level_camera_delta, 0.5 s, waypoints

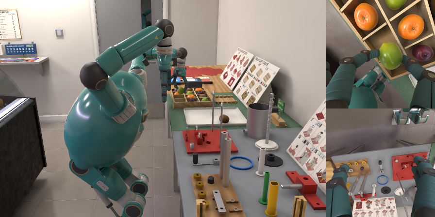R 2 321 1100, 0 100 0, 5 0 100, 126, tips 0 -75 146, 12 74 147, -12 74 147. L 88 528 1887, -9 99 5, 83 11 -55, 89, tips 0 50 145, 12 -9 143, -12 -103 128. Base. Camera 629, -1 33 94, 100 2 0

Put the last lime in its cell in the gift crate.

R500500500 L488514514500487500485t500490500i500511495m500500500 B500500500
